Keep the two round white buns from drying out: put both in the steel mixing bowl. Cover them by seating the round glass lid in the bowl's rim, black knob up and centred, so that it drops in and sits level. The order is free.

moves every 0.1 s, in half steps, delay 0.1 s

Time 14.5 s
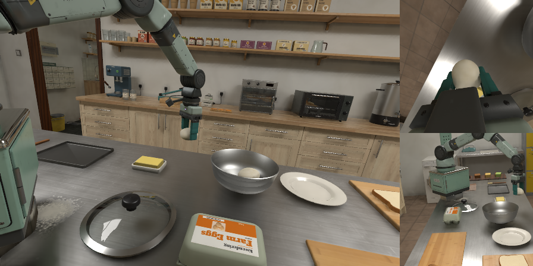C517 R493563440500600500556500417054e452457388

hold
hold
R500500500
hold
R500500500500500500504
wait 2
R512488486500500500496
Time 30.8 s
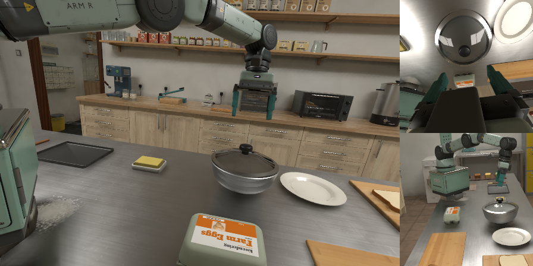C517 R541529395496596474599500486094e474468368

hold
hold
hold
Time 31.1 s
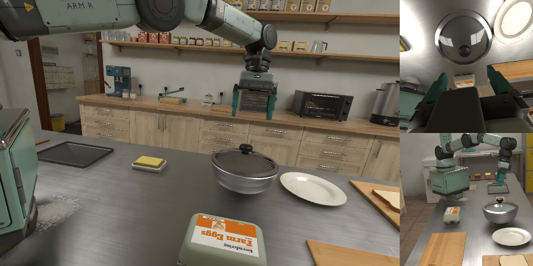C517 R541529395496596474599500486094e474468368

done
